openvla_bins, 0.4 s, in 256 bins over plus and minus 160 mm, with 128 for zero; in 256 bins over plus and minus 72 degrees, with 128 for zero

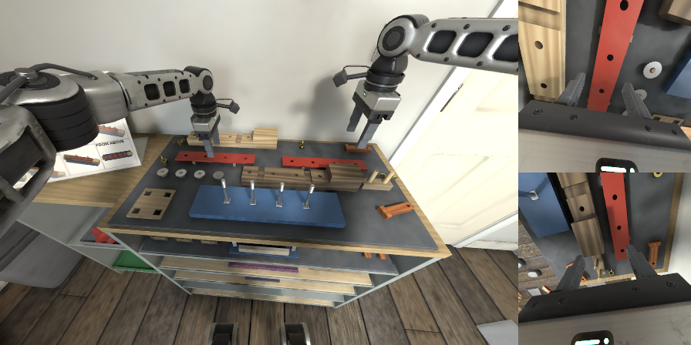R 261 -100 463, 0 71 71, 7 -71 71, 70. L -154 -87 588, 0 71 71, -8 70 -71, 64. Base. Head 0 45. Camera 420, 0 -71 -71

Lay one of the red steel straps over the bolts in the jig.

128 128 128 128 128 128 162 127 144 142 128 127 129 147 128 128 128 128 128
